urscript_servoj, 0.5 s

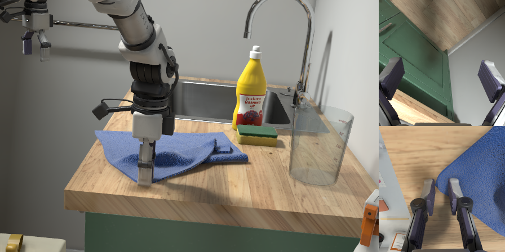R joints 155 45 117 -59 -47 72, 446 -433 17, 1 0 -100, 73 68 1, 19. L joints 147 0 97 0 -50 0, 563 248 107, 0 0 -100, 0 100 0, 96. Torso joints 606. Camera -123 -1124 412, 66 68 -31, 73 -68 9
servoj([2.6977, 0.7820, 2.0401, -1.0372, -0.8213, 1.2630]) # right
rq_move(204) # right
servoj([2.5597, 0.0000, 1.6898, -0.0020, -0.8700, 0.0014]) # left
rq_move(0) # left
set_torso([0.606])

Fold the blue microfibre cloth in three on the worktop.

servoj([2.6635, 0.7319, 2.0270, -0.9890, -0.7829, 1.2442]) # right
rq_move(243) # right
servoj([2.5591, -0.0002, 1.6874, -0.0017, -0.8723, 0.0015]) # left
